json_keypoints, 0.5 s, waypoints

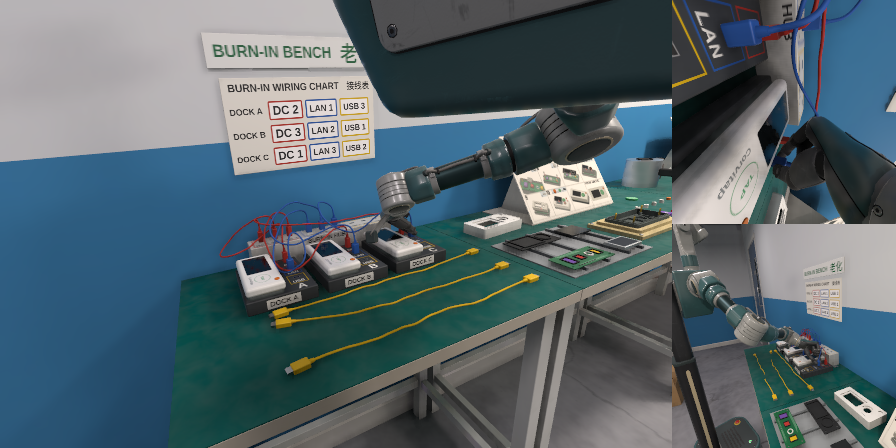R 446 -468 57, -18 -72 -68, 97 -26 2, 1, tips 15 34 125, 16 56 126, 7 45 63, -10 43 56, -22 42 51. Base. Camera -6 211 345, 70 -64 -31, -69 -72 -7
{"arm": {"points": [467.3, -381.6, 137.7, 435.8, -464.8, 56.5, 456.5, -470.4, 57.0], "thumb": [14.7, 33.9, 124.8], "index": [16.5, 55.6, 126.1], "middle": [6.7, 45.1, 62.8], "ring": [-9.9, 42.8, 55.9], "little": [-21.9, 41.8, 50.9]}, "base": [0.0, 0.0, 0.000]}

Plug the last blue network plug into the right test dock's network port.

{"arm": {"points": [459.4, -378.5, 122.3, 430.2, -462.1, 40.7, 449.5, -467.3, 41.5], "thumb": [20.7, 66.9, 109.8], "index": [23.0, 22.6, 108.1], "ring": [-10.0, 43.1, 55.8], "little": [-21.5, 41.8, 50.9]}}
